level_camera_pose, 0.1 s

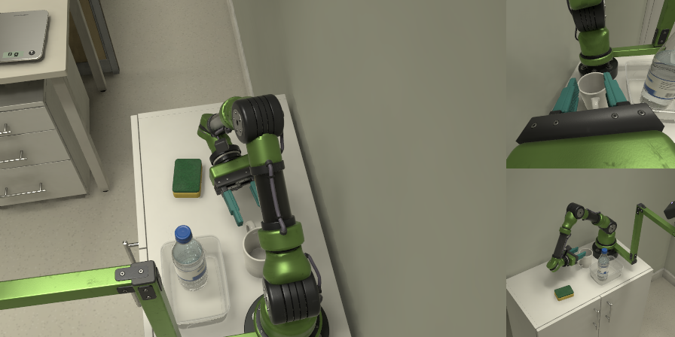R -11 1005 574, 39 19 -90, -92 0 -40, 48. Camera 1939, -1 82 57, 100 1 0
R497751394539519410408500460048

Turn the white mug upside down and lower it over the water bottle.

R497752394
